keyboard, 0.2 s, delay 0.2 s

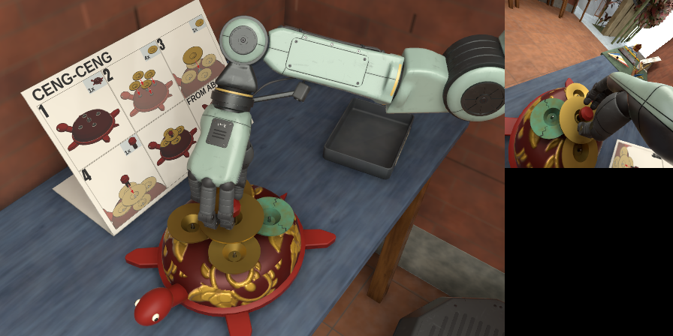R -36 612 517, 0 100 0, -35 0 -94, 42, tips 20 26 148, 31 87 150, 8 87 150, -14 49 79. Camera 741, 0 71 70, 100 0 0

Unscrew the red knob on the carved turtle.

> e16 x1
